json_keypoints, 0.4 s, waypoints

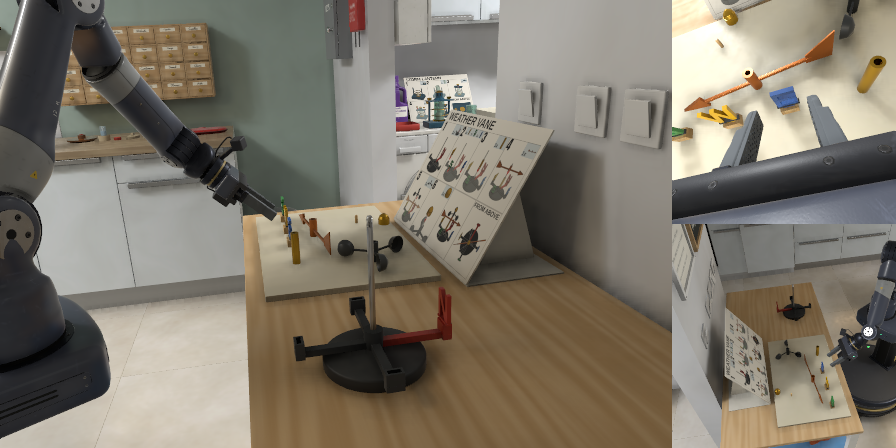R 576 103 97, 65 -37 -67, -50 -87 -1, 50. Base. Camera -5 -823 399, 61 74 -30, 76 -65 -5
{"arm": {"points": [498.2, 147.5, 176.8, 593.4, 133.6, 97.0, 558.5, 73.0, 96.5]}, "base": [0.0, 0.0, 0.000]}

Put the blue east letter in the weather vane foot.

{"arm": {"points": [536.7, 124.9, 131.5, 632.0, 111.4, 51.7, 597.4, 50.7, 51.2]}}
